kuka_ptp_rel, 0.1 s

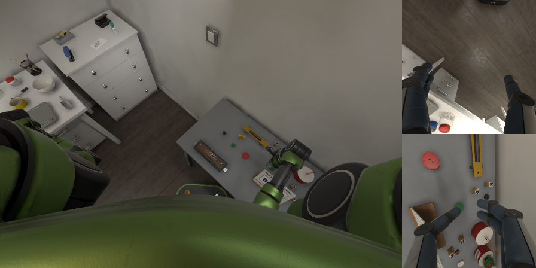R joints 34 -15 107 6 -107 6, 345 -383 160, 36 -21 -91, 68 -61 41, 28, tips 0 -23 145, 12 23 147, -12 21 146. L joints 65 31 64 -38 -110 -74, 251 741 262, 0 0 -100, -100 0 0, 126, tips 0 75 145, 12 -74 147, -12 -74 147. Torso joints 828. Base. Camera 90 7 1029, 39 3 -92, 8 -100 0

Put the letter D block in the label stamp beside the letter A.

R: PTP_REL {A1 4.44, A2 0.70, A3 -1.80, A4 2.86, A5 0.57, A6 4.22}
